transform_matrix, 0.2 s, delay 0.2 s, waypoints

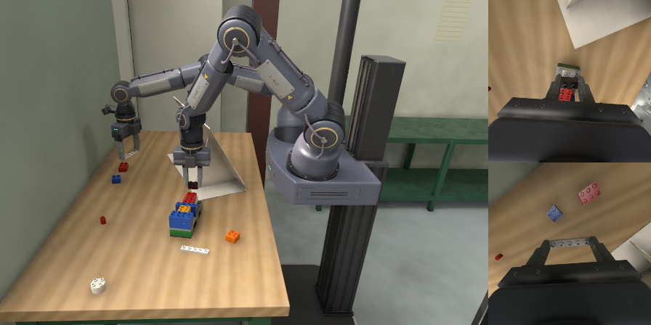R 684 -94 917, 0 0 -100, -38 -92 0, 79. L 434 106 899, -1 0 -100, -100 7 1, 31. Base. Camera 347 1070 1439, -7 -90 -43, -100 6 4
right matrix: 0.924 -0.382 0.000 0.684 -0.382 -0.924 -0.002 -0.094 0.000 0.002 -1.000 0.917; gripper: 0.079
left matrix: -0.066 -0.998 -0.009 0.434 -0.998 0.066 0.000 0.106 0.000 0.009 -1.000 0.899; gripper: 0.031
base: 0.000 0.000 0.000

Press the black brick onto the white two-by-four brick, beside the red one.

right matrix: 0.921 -0.389 0.002 0.683 -0.389 -0.921 -0.002 -0.093 0.002 0.001 -1.000 0.917; gripper: 0.069
left matrix: -0.162 -0.987 -0.006 0.439 -0.987 0.162 0.003 0.103 -0.002 0.007 -1.000 0.879; gripper: 0.000
